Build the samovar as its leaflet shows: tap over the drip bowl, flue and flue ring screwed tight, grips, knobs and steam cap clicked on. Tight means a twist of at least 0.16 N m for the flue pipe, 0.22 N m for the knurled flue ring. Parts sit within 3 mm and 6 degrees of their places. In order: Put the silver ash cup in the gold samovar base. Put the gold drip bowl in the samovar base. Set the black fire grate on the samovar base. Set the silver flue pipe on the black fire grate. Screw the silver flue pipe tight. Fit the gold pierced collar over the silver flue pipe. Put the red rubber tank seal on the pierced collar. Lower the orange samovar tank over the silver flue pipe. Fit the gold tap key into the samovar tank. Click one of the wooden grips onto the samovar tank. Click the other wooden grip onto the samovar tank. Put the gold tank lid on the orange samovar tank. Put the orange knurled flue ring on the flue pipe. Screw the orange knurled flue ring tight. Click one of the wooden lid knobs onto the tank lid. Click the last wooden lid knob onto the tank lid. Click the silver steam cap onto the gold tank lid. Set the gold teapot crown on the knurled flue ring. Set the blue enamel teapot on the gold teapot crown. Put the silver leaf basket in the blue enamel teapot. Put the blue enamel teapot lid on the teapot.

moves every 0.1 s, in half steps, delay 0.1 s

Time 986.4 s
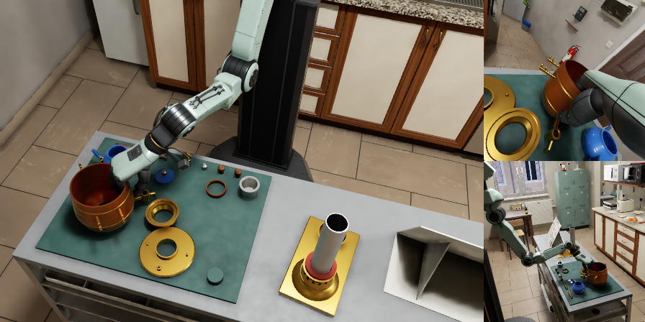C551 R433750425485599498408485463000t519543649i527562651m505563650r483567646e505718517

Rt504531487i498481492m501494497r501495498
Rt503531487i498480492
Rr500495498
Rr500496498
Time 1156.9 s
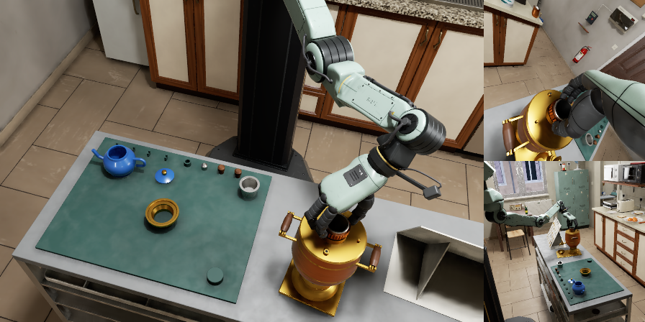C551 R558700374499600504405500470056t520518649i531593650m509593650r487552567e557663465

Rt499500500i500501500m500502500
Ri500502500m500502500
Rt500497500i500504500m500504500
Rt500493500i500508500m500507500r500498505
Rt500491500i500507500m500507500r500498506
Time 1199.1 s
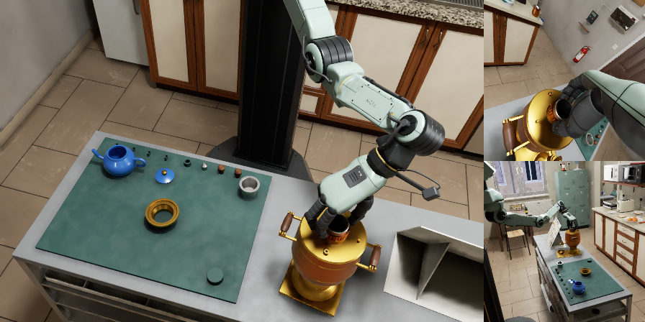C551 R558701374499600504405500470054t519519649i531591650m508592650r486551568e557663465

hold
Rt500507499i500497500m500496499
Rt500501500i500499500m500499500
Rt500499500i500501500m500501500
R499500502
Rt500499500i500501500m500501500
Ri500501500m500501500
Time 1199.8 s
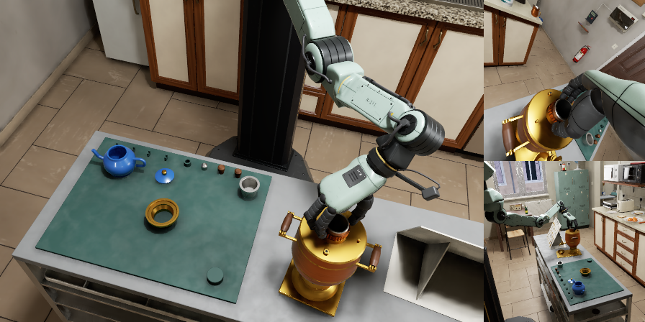C551 R558701374499600503404500470058t520517649i532593650m508593650r486551568e557664465

Rt500496500i500505500m500505500
Rt500493500i499509500m500508500r500498505
Rt500493500i499508500m500508500r501497508
Rt500496500r501497508
Rr501499506
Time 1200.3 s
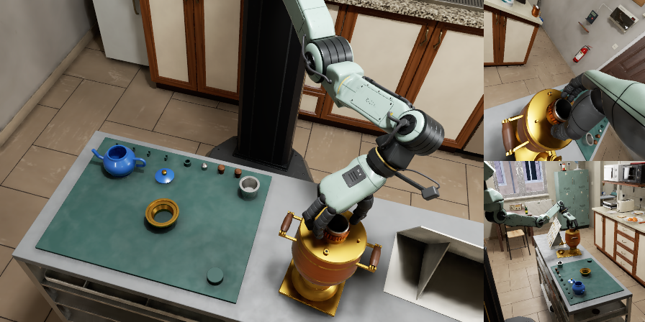C551 R558701374499600504405500470073t519510649i531602650m508601650r486549574e557664466

Rr500500504
R500500500500494500500
R500500500500480500500
R500500500500466500500r500500501
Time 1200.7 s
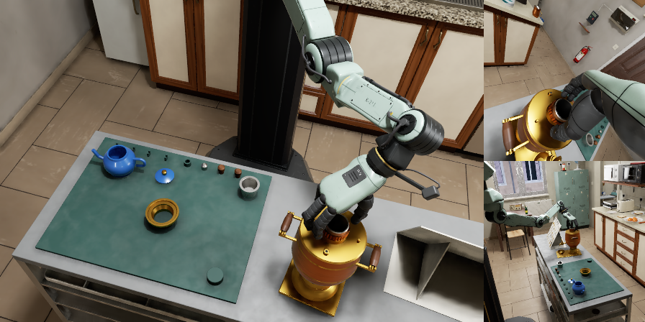C551 R558701374499600504405500468074t519509649i531602650m508602650r487548579e557664466

R500500500500452500500
R498500499500440500500
R497500501500434500500
R499500502500432500500
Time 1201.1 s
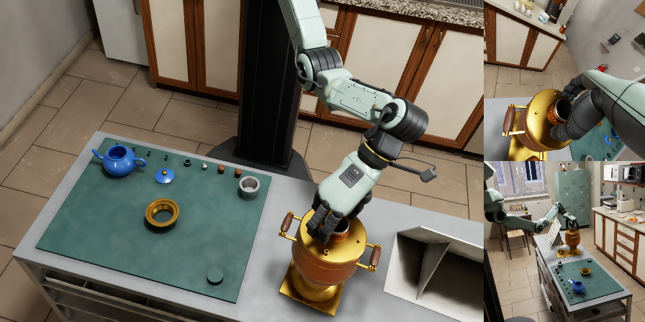C551 R558701374498600503422500437074t519509649i531602650m508602650r487548580e553677471

R500500500501430498500
R500500500501428498500
R498502499499430497500
R500502500499430497500
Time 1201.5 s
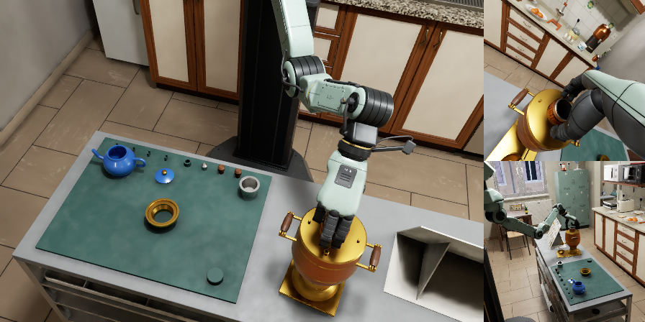C551 R557701374496600502466501406074t519509649i531602650m508602650r487548580e545686475

R500500500501430498500
R500500500501430498500
R498500499501430498500
R498500499501430498500
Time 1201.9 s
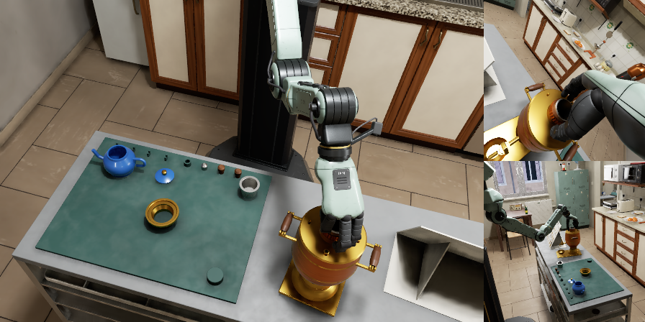C551 R556701374495600499520500402074t519509649i531602650m508602650r487548580e537688475

R498500499501430498500
R498500499501428498500
R499500502503428497500
R499498502503434497500
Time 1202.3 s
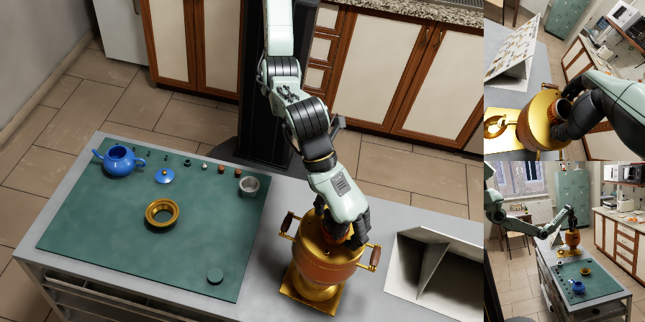C551 R555701373496600497573501432074t519509649i531602650m508602650r487548580e528678467

R499496502501448498500
R499498502501466498500
R499498502503484499500
R500498500
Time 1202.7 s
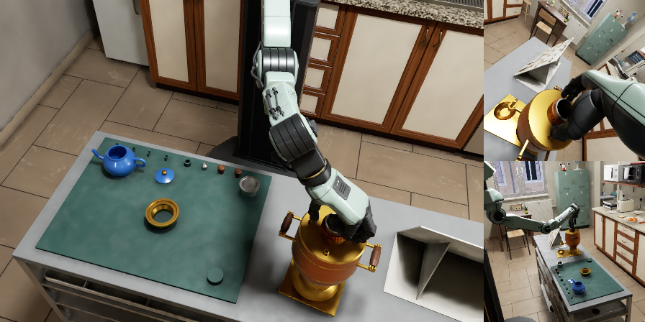C551 R555701373498600497592500461074t519509649i531602650m508602650r487548580e526668462

R500500500500500500500
Rt500502500i500498500m500498500
Rt500505500i500495500m500495500
Rm500495500
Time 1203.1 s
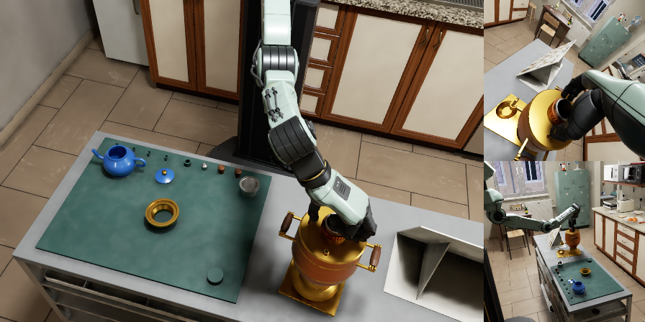C551 R555701373498600497592500462072t519510649i530601650m508601650r487548580e526668462

Rt500505500i500495500m500495500
Rt500504500i500495500m500495500
Rt500504500i500495500m500495500
Rt500504500i500495500m500499500
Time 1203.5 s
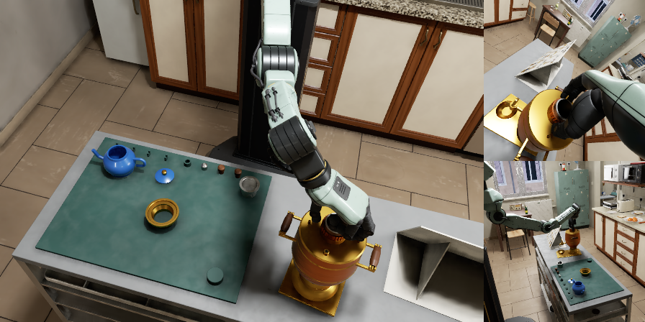C551 R555701373498600497592500462060t520516649i530595650m508595650r487548580e526668462

Rt500504500i501500500
Rt500504500i500501500
Rt500502500i500498500m500497500
Rt500506499i499494499m500494499r500501498
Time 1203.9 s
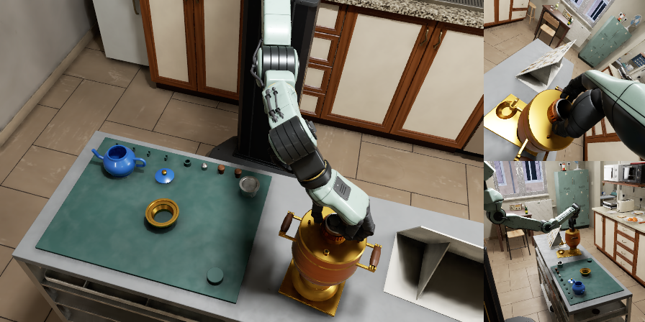C551 R555701373498600497592500461057t520519649i531594650m508595650r487548580e526668462

Rt500510498i499491499m500492498r500500496
Rt501511498
Rt501512498i499492499m500492498r500500496
Rt501512499m500493499r500500497
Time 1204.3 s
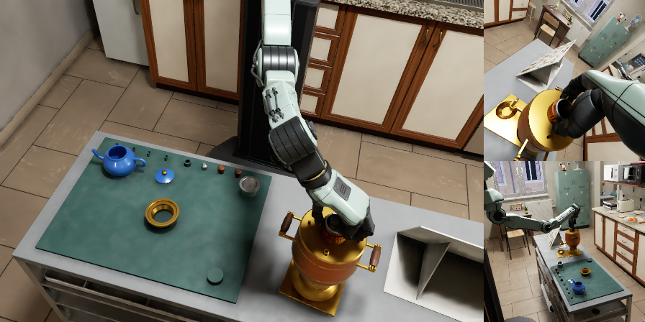C551 R555701373498600497592500461054t520520648i531592650m508593650r487548576e526668462

Rr500500497
Rr500501497
R499498502500502500500
R500500500500508500500r500501497
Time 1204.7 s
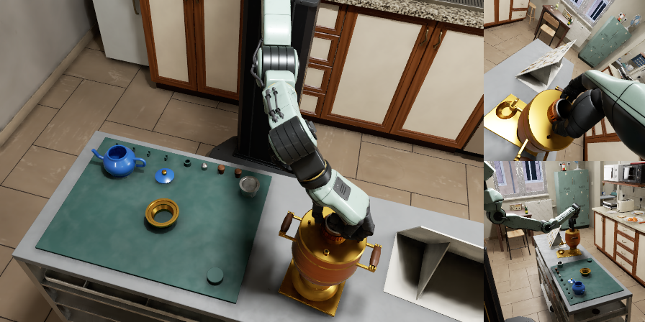C551 R555701373498600497592500462054t520520649i531592650m508593650r487549572e526668462

R500500500500516500500
R499500502500528500500r500501497
R499500502500538500500
R498500499500540500500
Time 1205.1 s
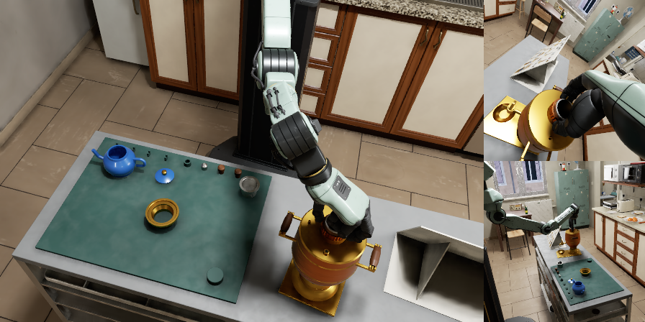C551 R555701373498600497585500447054t519520649i531592650m508593650r487550569e527675466

R498500499500540500500r500501499
R497500501500540500500
R497500501500538500500
R498500499499538502500
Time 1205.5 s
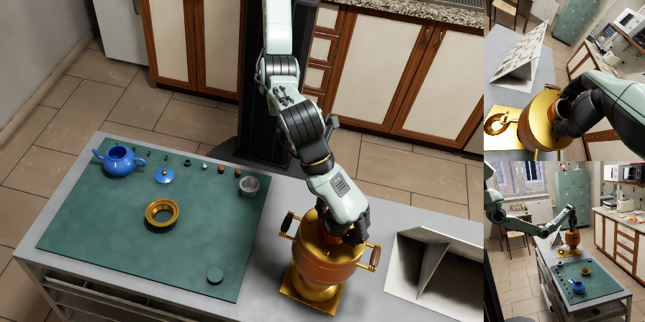C551 R555701374497600498567500426054t520520649i531592650m508593650r487551567e529681469

R498500499499540502500
R498500499500540500500
R498500499500540500500
R498500499500540500500
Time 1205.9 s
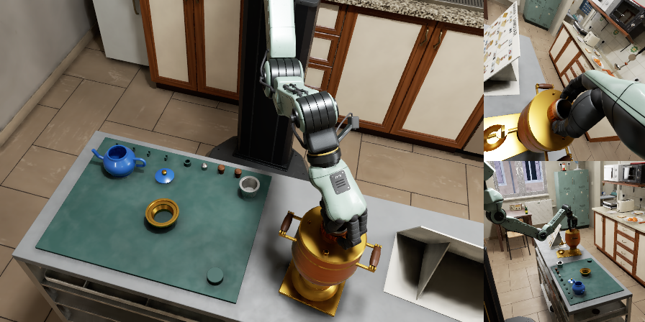C551 R556701374497600499541500409054t520520649i531592650m508593650r487551567e533686473

R499502502499540502500
R499502502499540502500
R498502499500536500500
R498502499500528500500
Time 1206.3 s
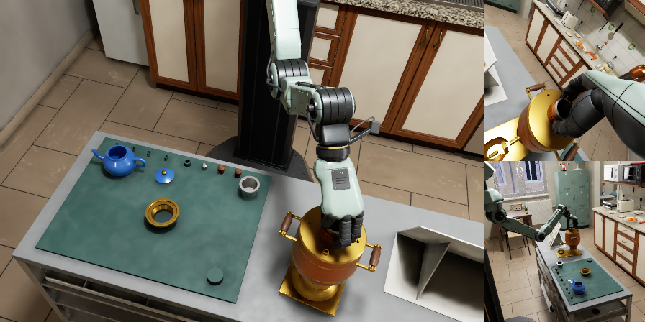C551 R556701374497600500511500401054t519520649i531592650m509593650r487551567e537688475

R497500501499520502500
R497500501501510503500
hold
R497500501500502500500
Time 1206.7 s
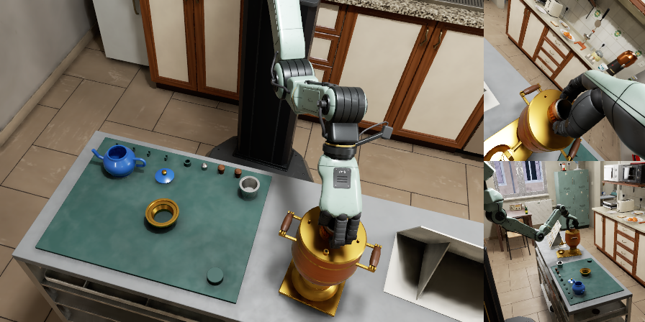C551 R557701374496600501496501400054t518520649i531592650m509593650r487551567e540688476

hold
hold
R497502501500506500500
R496502500500514500500t504512498
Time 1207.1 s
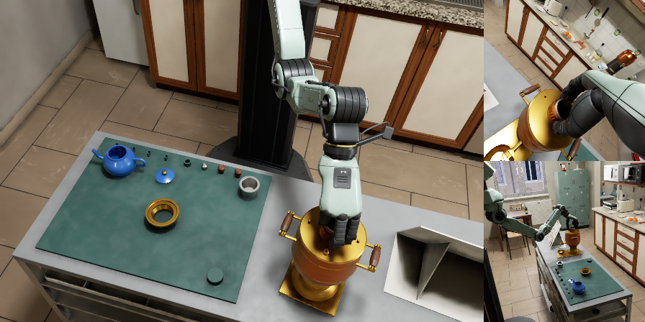C551 R557701374496600500495500400054t518520649i531592650m509593650r487551567e540688476

R496502500500522500500
R497502501500528500500
R498502499500530500500
R498502499502530501500
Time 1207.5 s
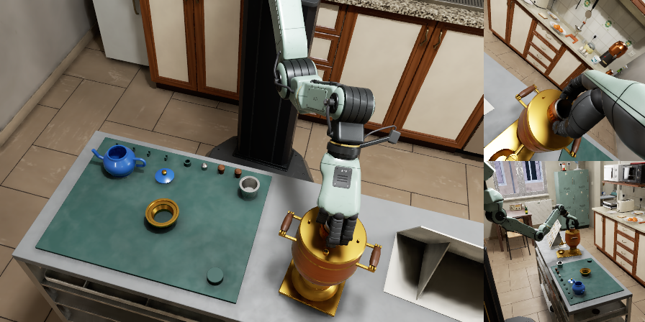C551 R557701374497600501480500402054t519520648i531592650m509593650r487551567e542688476

R500502500502526501500
R500502500499518502500
R499502502499510502500t506513499
hold
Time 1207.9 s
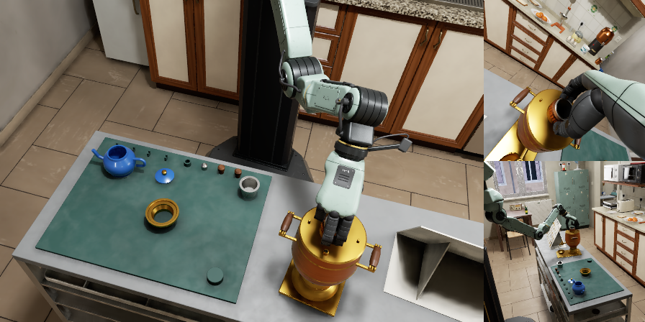C551 R557701374497600501463500407054t517519648i531592650m509592650r487551567e545686475

hold
Rt507520498i498490499m499492498
Rt508523496i498488498m499490497
R497500501500506500500t508523496i498487498
R497500501500514500500
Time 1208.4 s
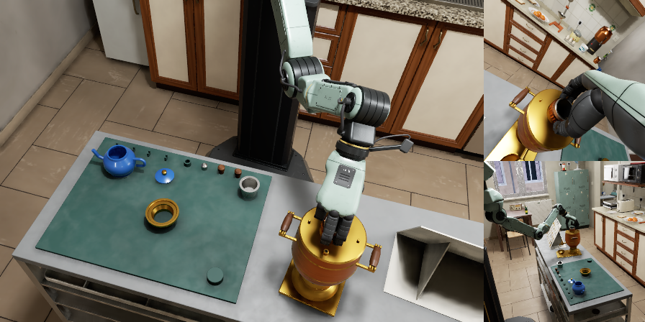C551 R557701375497600501462500407053t518520648i532592650m508592650r487551567e546686475

R499500502500522500500i497487498
R500498500500526500500
R500498500500528500500
R498500499500530500500
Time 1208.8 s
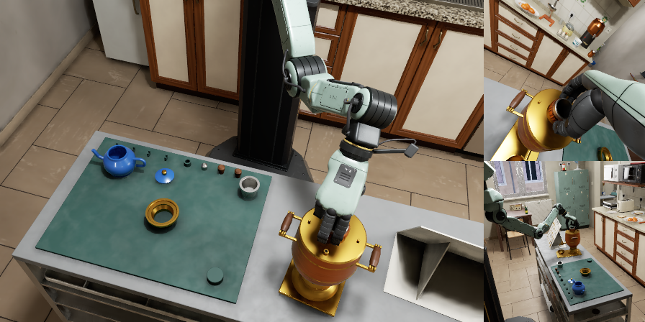C551 R557701375497600502448500415053t518520648i532592650m508592650r487551567e548684474

R498498499500524500500
R497498501499518502500
hold
Rt509523496
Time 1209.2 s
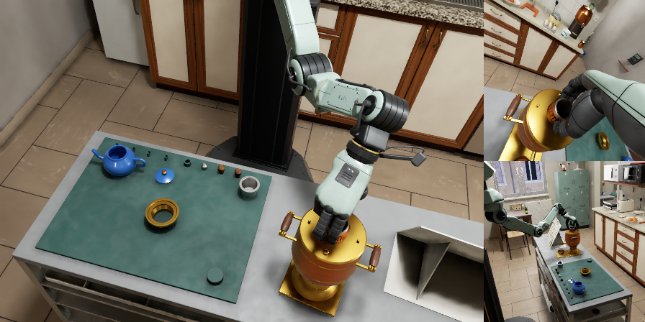C551 R557701374497600502436500423053t518520648i532592650m508592649r487551567e550682473

hold
hold
R497498501500506500500
R497498501500510500500
R497498501500516500500t510523496i497487498
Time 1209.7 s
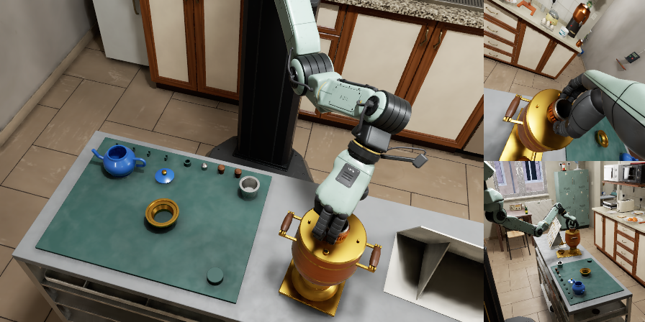C551 R557701374497600502435500424053t518520648i532592650m508592649r487551567e550682473

R498498499500518500500
R498498499500516500500
R497500501500512500500
R497500501500508500500t511524496
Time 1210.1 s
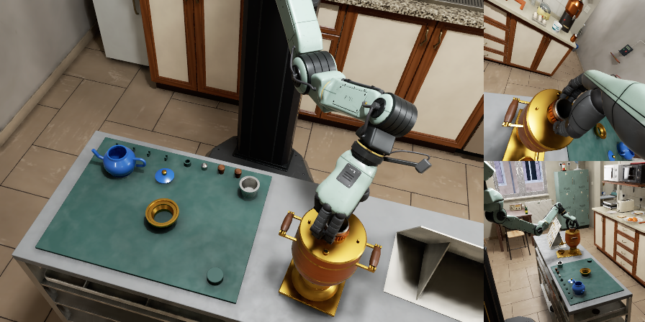C551 R557701374498600503428500430053t518520648i532591650m508592649r487551567e552679472

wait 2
Rt506512499i498493499m500495499
Rt499500500i500499500m500499500
Rt500499500i500501500m500501500
hold
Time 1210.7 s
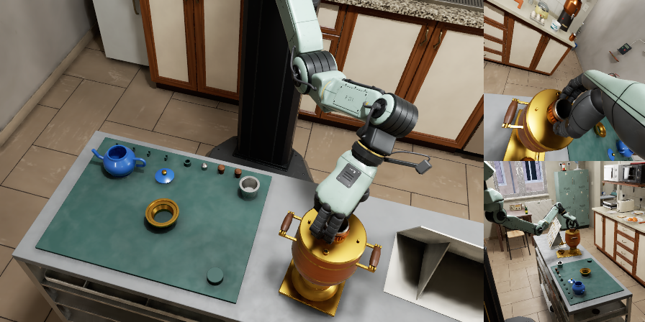C551 R557701374498600503427500431055t517518649i532592650m508592650r487551567e552679472

Rt501500500i500501500m500501500
Ri500501500m500502500
Rt500496500i500505500m500505500r500500501
Rt501492500i499509500m500508500r500498506
Rt502492500i499507500m500507500
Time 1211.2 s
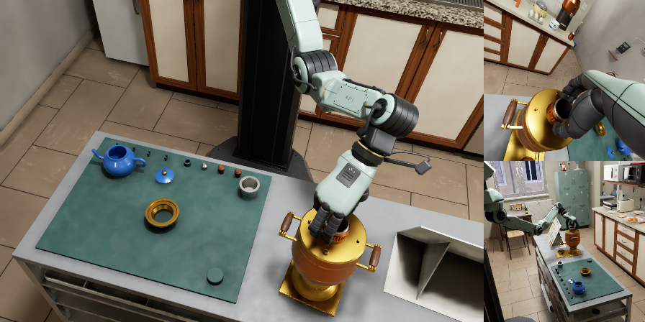C551 R557701374498600503426500432062t517516649i532596650m508596650r487551568e552679472

Rt502496500r500499506
Rr500499506
Rr500499506
Rt500501500
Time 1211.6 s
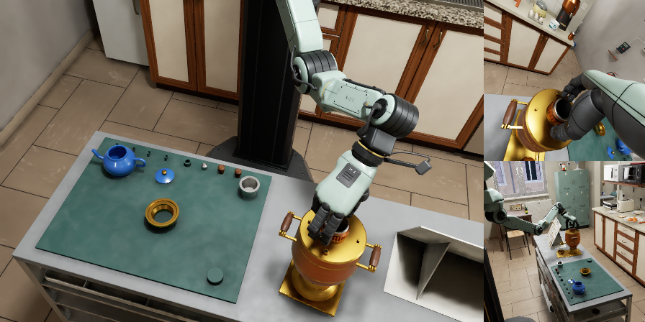C551 R557701374498600503426500432073t519510649i531602650m508602650r487549577e552679472

hold
hold
R500492500
R500484500500498500500
R497474501500494500500
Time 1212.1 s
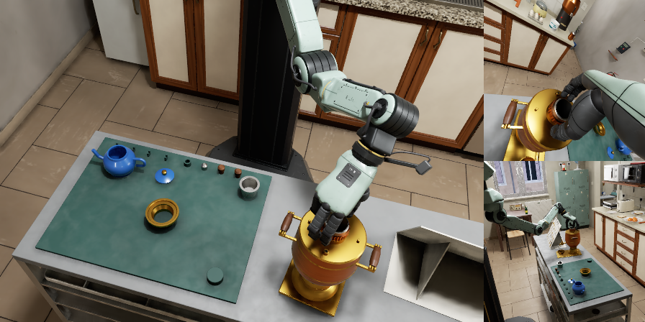C551 R557700374498600503426500432072t519510649i531602650m508602650r487548579e552678472

R492468505500492500500
R473470515500492500500
R456480526500492500500
R440496535500490500500
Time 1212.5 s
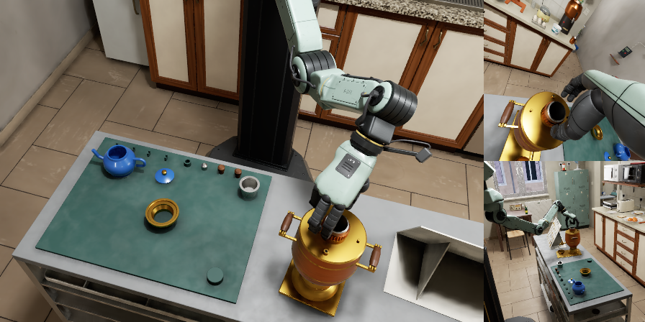C551 R553694377498600502431500428072t519511649i531602650m508602650r487548579e549681472

R431510542502490501500
R431520547502492501500
R439526549
R450538554
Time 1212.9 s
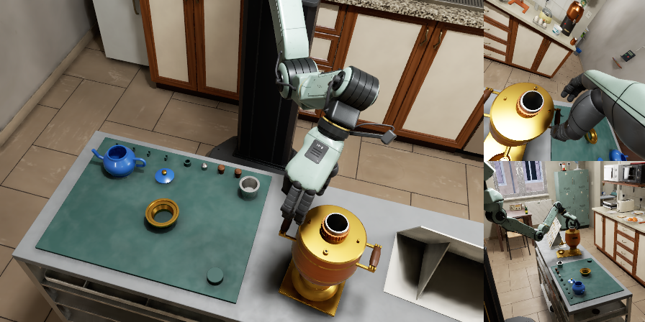C551 R539697386497600502436500423072t519511649i531602650m508602650r487548579e540693480

R460548555t500502500i500498500m500498500
R462554556502502501500t500505500i500495500m500495500
R464552555t500508500i500492500m500492500
R464552557502502501500t500510500i500490500m500490500
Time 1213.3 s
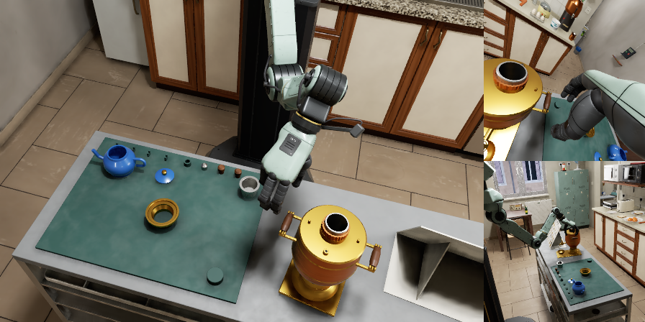C551 R530706397497600502435500424068t519512649i531600650m508600650r487548579e536702488

R460552560502504501500t500511500i500489500m500489500
R461550562500504500500t500510500i500489500m500489500
R464546566500506500500t500508500i500495500m500495500
R469542570502508501500t500502500i500496500m500496500
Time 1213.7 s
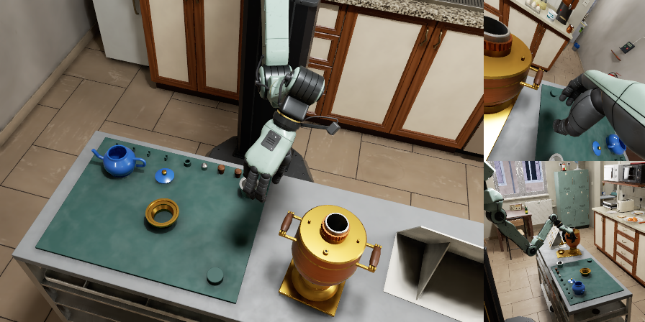C551 R521718412498600502433500426040t520526649i531585650m508585650r487548579e530715507

R475538572502508501500t500499500i500499500m501500500
R476538574502508501500t500504499i499496499m500497499
R476540574503508499500t500501500i500499500m500499500
R480542576503510499500t500503500i500498500
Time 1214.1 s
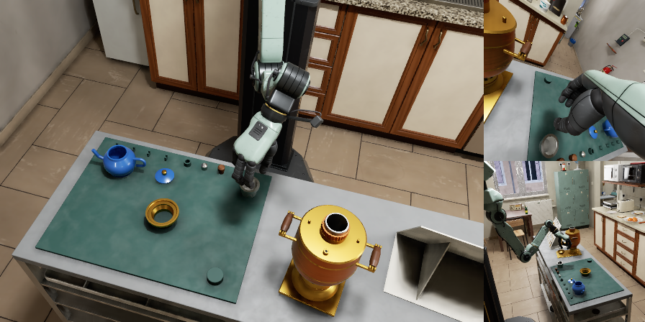C551 R516726427497600502429500429036t520528649i531583650m509583649r487548579e528721519

R484540575502510501500t500508498i500497499m500497499r500500498
R484538575502508501500t500501500i500501500m500501500r500500501
R481540572500508500500t500498500r500500501
R482546566500508500500m500502501
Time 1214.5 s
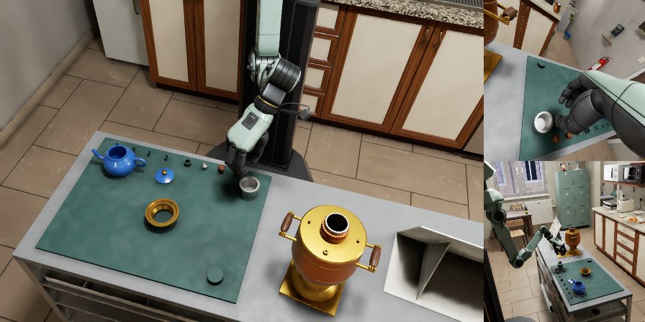C551 R512735444498600503425500434028t520534648i531580649m508581649r487548578e527726537

R483552556502506501500
R486556542502504501500
R489558528
R492554514
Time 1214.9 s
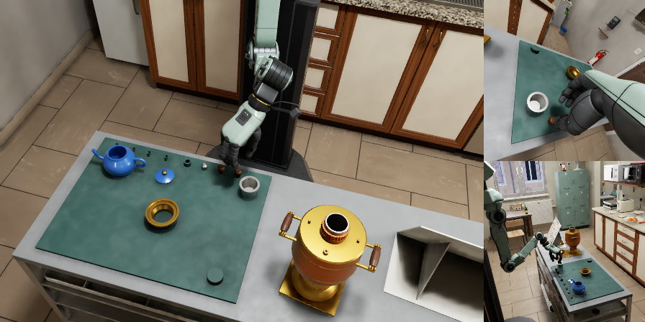C551 R508746456498600503422500438034t520530648i531582650m508583650r487548580e526727554

R495546507
R496534505
R497524501
R500516500
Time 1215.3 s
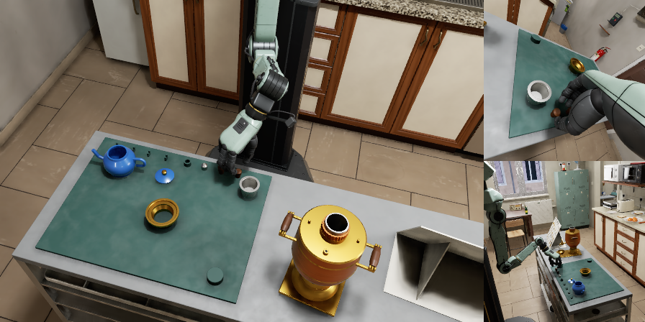C551 R507757458498600503422501438034t520530648i531582650m508583650r487548580e525727561

R500508500
hold
hold
R501504498
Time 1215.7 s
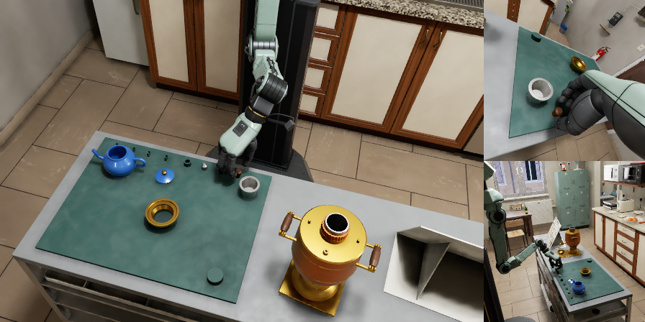C551 R507758458498600503422500438034t520530648i531582650m508583650r487548580e525727561

R501506496
R501510496
R501512498
R500514500
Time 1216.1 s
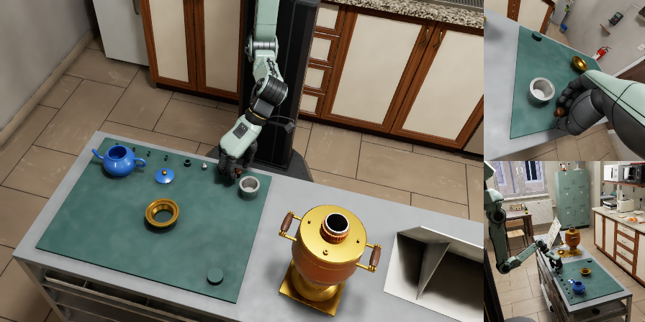C551 R507761458498600503422501438034t520530648i531582650m508583650r487548580e525727561

R500514500
R500510500
R500506500
hold
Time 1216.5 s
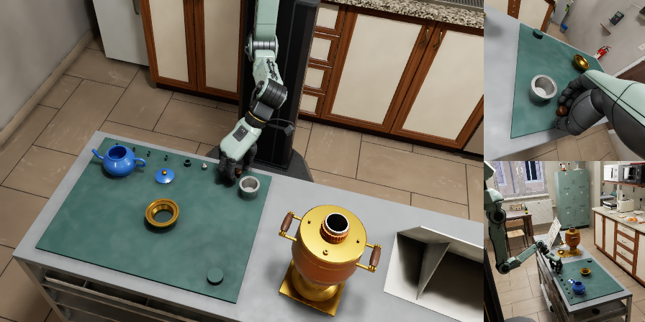C551 R507763458498600503422501438034t520530648i531582650m508583650r487548580e525727562

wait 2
Rt500503500i500497500m500497500
Rt500504500i500495500m500495500
Rm500495500
Rt500503500i500495500m500495500
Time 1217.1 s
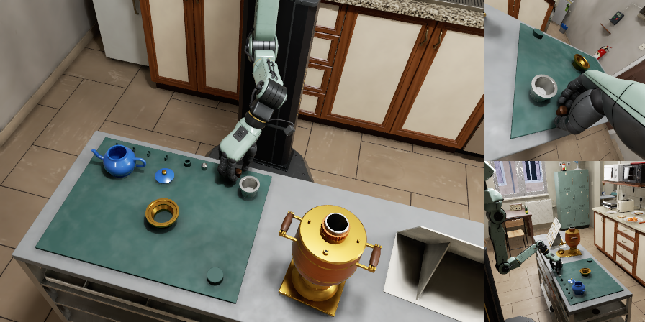C551 R507763458498600503422500438028t520532648i531579650m508579650r487548580e525727562

Rt500503500i500495500m500495500
Ri500495500m500495500
Rt500503500i500495500m500495500
Rt500503500i500495500m500495500
